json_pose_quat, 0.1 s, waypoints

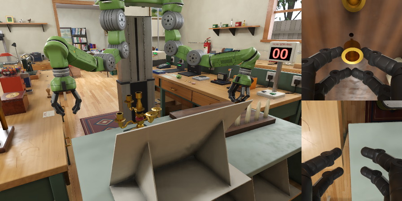R 371 -508 1030, 0 0 -100, 0 100 0, 29, tips 18 -23 147, 18 22 147, -18 22 147, -18 -22 147. L 512 350 965, 0 -24 -97, 100 -2 0, 25, tips 18 21 146, 18 -20 146, -18 -7 142, -18 7 142. Base. Camera 1176 -513 1321, -85 42 -33, 45 89 -2
{"right": {"position": [0.371, -0.508, 1.030], "rotation": [0.001, 0.000, -1.000, 0.000], "gripper": 0.029, "thumb": [0.018, -0.023, 0.147], "index": [0.018, 0.022, 0.147], "middle": [-0.018, 0.022, 0.147], "ring": [-0.018, -0.022, 0.147]}, "left": {"position": [0.512, 0.350, 0.965], "rotation": [0.085, 0.710, 0.694, -0.087], "gripper": 0.025, "thumb": [0.018, 0.021, 0.146], "index": [0.018, -0.020, 0.146], "middle": [-0.018, -0.007, 0.142], "ring": [-0.018, 0.007, 0.142]}, "base": [0.000, 0.000, 0.000]}

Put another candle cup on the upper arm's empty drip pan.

{"right": {"gripper": 0.030, "thumb": [0.018, -0.023, 0.146], "index": [0.018, 0.023, 0.147], "middle": [-0.018, 0.023, 0.147], "ring": [-0.018, -0.023, 0.147]}, "left": {"position": [0.513, 0.332, 0.969], "gripper": 0.011, "thumb": [0.018, 0.010, 0.142], "index": [0.018, -0.005, 0.141], "middle": [-0.018, -0.006, 0.141], "ring": [-0.018, 0.005, 0.141]}}
